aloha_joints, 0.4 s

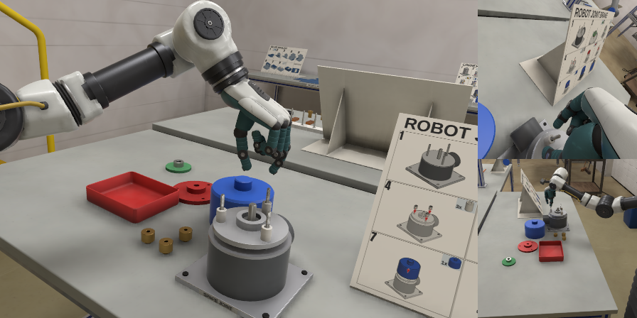R joints 58 31 56 -6 -86 40, 577 -594 176, 0 1 -100, 45 -89 -1, 16, tips 15 25 125, 15 68 125, 6 44 75, -10 40 66, -22 39 59. Torso joints 335. Base. Camera 79 -900 387, 77 54 -33, 60 -80 8
[1.018, 0.547, 0.974, -0.103, -1.509, 0.694, 0.17, 0.015, 0.025, 0.125, 0.015, 0.068, 0.125, 0.006, 0.044, 0.075, -0.010, 0.040, 0.066, -0.022, 0.039, 0.059, 0.335, 0.000, 0.000, 0.000]

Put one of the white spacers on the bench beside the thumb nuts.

[0.961, 0.585, 0.918, -0.073, -1.418, 0.736, 0.17, 0.015, 0.025, 0.125, 0.015, 0.069, 0.125, 0.007, 0.044, 0.074, -0.010, 0.041, 0.066, -0.021, 0.039, 0.059, 0.335, 0.000, 0.000, 0.000]
